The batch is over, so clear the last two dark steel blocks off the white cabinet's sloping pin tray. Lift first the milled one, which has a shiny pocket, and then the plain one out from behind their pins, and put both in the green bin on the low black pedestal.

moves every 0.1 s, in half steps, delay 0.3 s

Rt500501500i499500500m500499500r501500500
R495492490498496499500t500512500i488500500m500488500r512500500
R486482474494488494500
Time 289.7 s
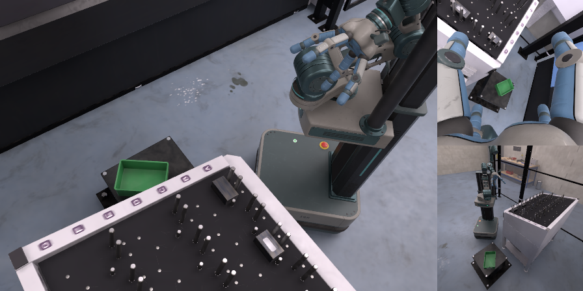C558 R576665405429558461451499587160t500407658i593500658m500593658r407500658e649676452

R478472457492480490500t500511499i489500499m500489499r511500499e479456515
R471468445490474489500t500510499i490500499m500490499r510500499e471448522
R467466433490472489500t500511500i489500500m500489500r511500500e463442516
R461470427490472489500t500513500i488500500m500488500r512500500
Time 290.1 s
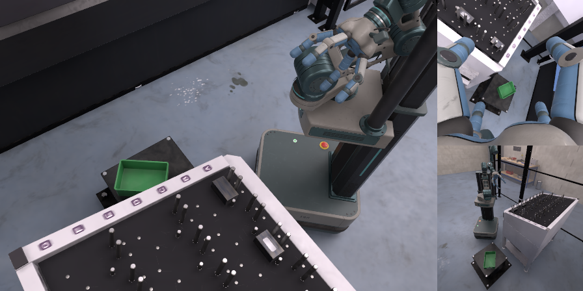C558 R574663401433559456446502584146t500418658i583500658m500583658r417500658e648673452

R459478421494474491500t500513500i488500500m500488500r512500500
R458488418494476494500t500512500i488500500m500488500r512500500
R460500414498478496500t500512500i488500500m500488500r512500500
R462510416501482496500t500505500i489500500m500489500r511500500
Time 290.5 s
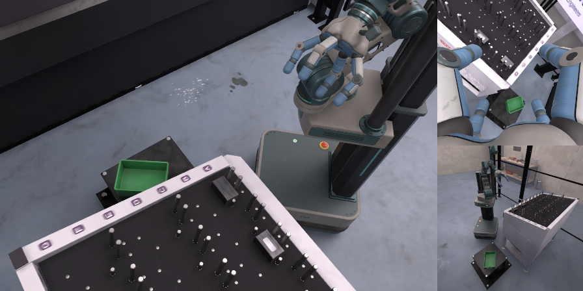C558 R568657389446562442433511574124t500430657i572500658m500572658r428500658e640660455

R466522416504484498500t500505500i495500500m500495500r505500500
R470530418508484503500t500501500i499500500m500499500r501500500
R475540422511486505500t500508499i490500499m500490499r510500499
R481548423513488506500t500501500i498500500m500498500r502500500
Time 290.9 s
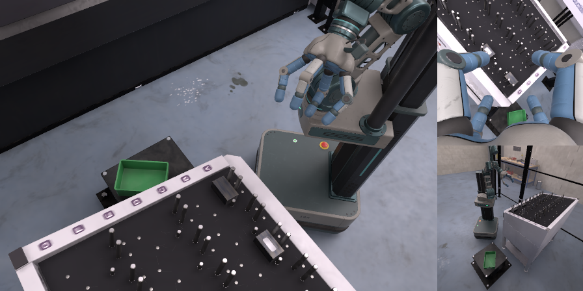C558 R559657369460564435423515562094t500444657i557500658m500557658r443500658e633648446

R489554426516490508500t500509499i486500498m500486498r514500498
R494558429517490511500t500497500i502500500m500502500r498500500
R499564435520490513500
R504568438523488515500t500495501
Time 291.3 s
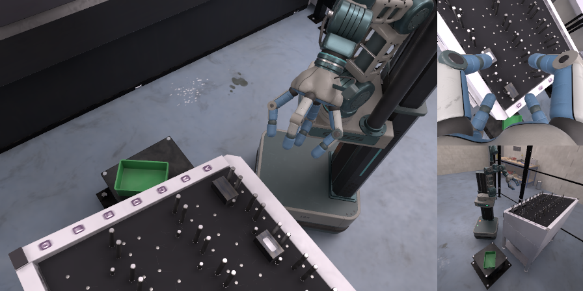C558 R555666352466569437416508554085t500448657i552500657m500552657r448500657e628642438

R512568446524488518500e491496463
R516566450524490518500e490500467
R516562460524490518500e494502465
R520558465525490521500
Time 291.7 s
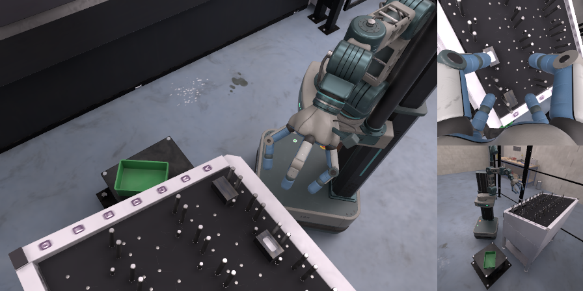C558 R555680339465576445412493547088t500446657i553500657m500553657r447500657e625640430

R522554469525490521500
R523552472523488520500
R520548477521490519500
R518542483521492516500
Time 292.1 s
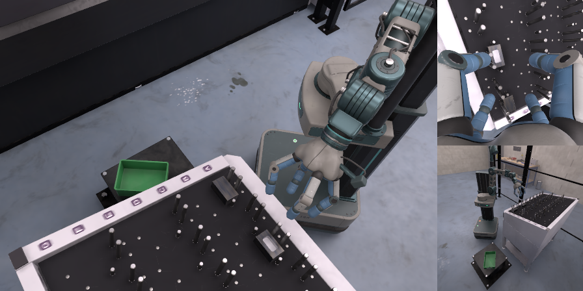C558 R558693331458579456411474537088t500446658i553500657m500553657r447500657e623640422

R515528488514494511500
R506514494
hold
hold
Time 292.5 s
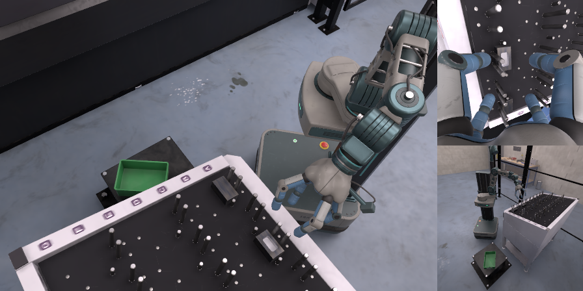C558 R562702327452580465413459526088t500446658i553500657m500553657r447500657e625642413

R485514490504500493500
R467532481510500485500
R454548475512500482500
R457552474511500483500
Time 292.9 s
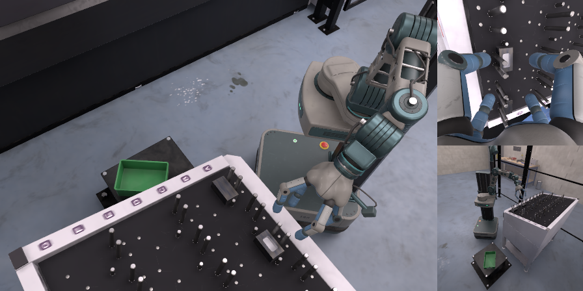C558 R562703326451580465413458525088t500446658i553500657m500553657r447500657e626642412

R466550478509500487500
R472552481508500488500
R477550487505498492500
R482548491504498493500
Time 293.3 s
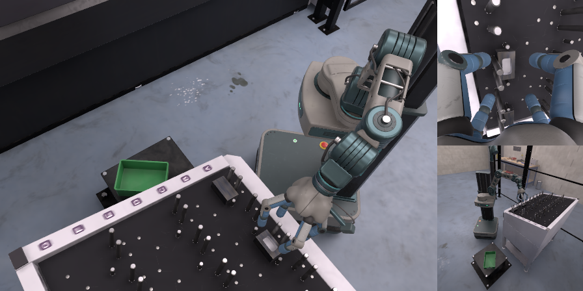C558 R555712322460587472409465522088t500446658i553500657m500553657r447500657e616646402

R487542491
R488536492502500497500
R495522497
hold
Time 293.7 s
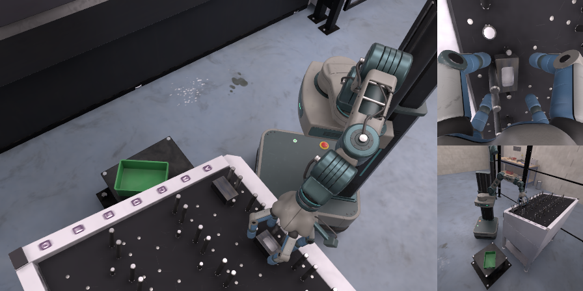C558 R550724319466591477406471520088t500446658i553500657m500553657r447500657e608651395

hold
hold
hold
Rt500505500i495500500m500495500r505500500
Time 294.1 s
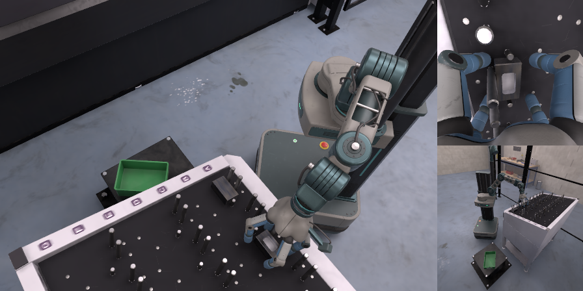C558 R549728318467592477406472520088t500446658i553500657m500553657r447500657e606652393

hold
Rt500505500
Rt500505500i495500500m500495500r505500500
Rt500505500i495500500m500495500r505500500
Rt500506500i495500500m500495500r505500500
Rt500502500i495500500m500495500r505500500
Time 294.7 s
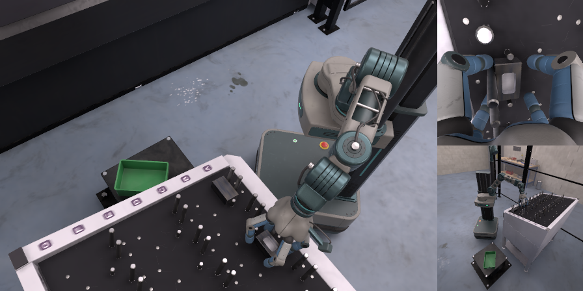C558 R549728318467592477406472520079t500451658i549500657m500549657r451500657e606652393

Rt500500499i495500500m500495500r499500500
Ri495500500m500495500
Ri495500500m500495500
Ri495500500m500495500
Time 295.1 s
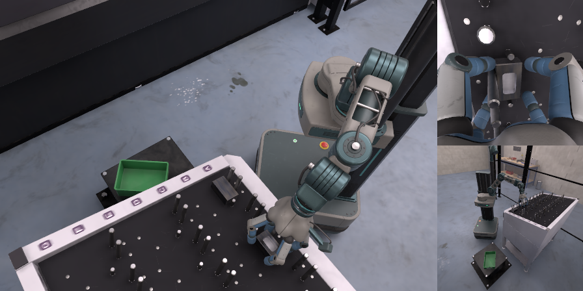C558 R549728318468592477406472520069t500455658i543500657m500544657r455500657e606652393

Rt500499500i495500500m500495500
Ri496500500m500496500
Ri495500500m500495500
R500500500t500503500i496500499m500496499r505500499
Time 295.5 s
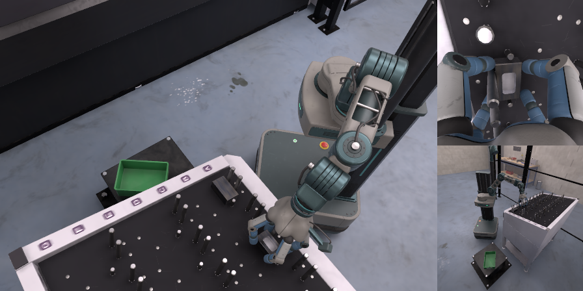C558 R549728318467592477406472520064t500454657i537500657m500537657r453500657e606652393

Rt500510498i487500495m500487495r515500496
Rt500516496i479500491m500479491r524500493
Rt500516495i477500490m500477490r525500492
Rt500515496r524500493
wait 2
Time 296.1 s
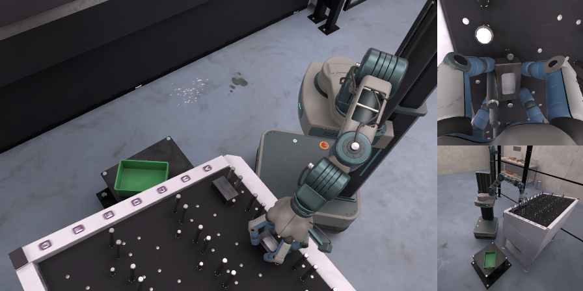C558 R548728318468592477406472520058t500456656i533500657m500533656r456500656e606652393

hold
hold
R500496500
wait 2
R502478501
R503458502497500501500
R507430507493500503500
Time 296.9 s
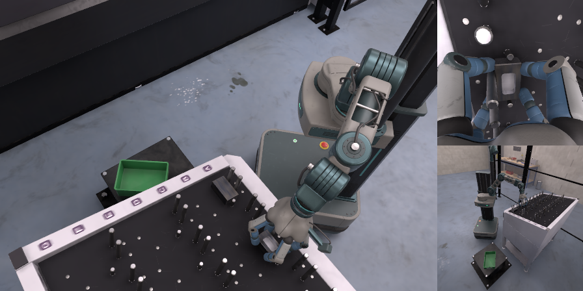C558 R548728318468592478406472520057t500457656i533500656m500533656r457500656e605653393

R513410513489498502500
R516392515485498505500
R514388523481500507500e536468555
R500398540480502509500
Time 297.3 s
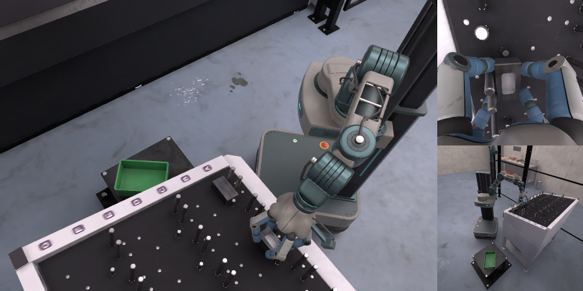C558 R549723318467592476406472520057t500457656i533500656m500533656r457500657e607651395

R481416562483504508500
R455446580488508507500
R439474589492510505500
R434494593495510504500
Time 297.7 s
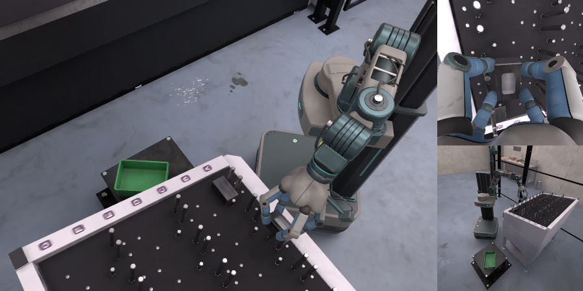C558 R551699323463586464407470523057t500457656i533500656m500533656r457500657e613644407

R431498596496512502500
R431500596498512503500
R432500594498512503500
R433500595498512503500
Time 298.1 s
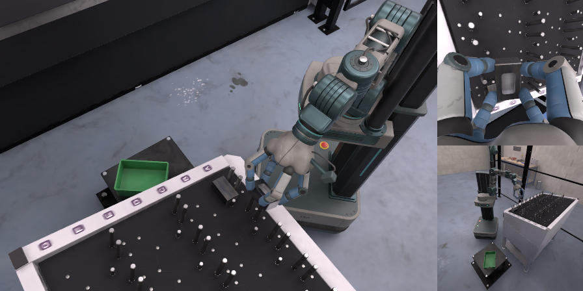C558 R540692340457582461410468531057t500457656i533500656m500533656r457500657e615640420

R432500594496512502500
R432502594496512502500e490500515
R432504594498512503500i479499491r523499493
R434510593498512503500
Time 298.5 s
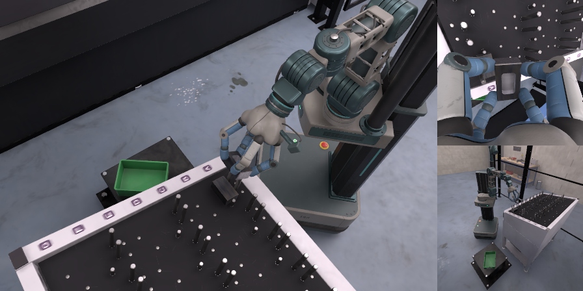C558 R525693360452580463414467539057t500457656i533500656m500533656r457500657e614639428

R433516592498512503500
R436528592498514503500i479499491r523499493
R438536588498514503500i479499491r523499493
R441544583499514502500i479499491r523499493
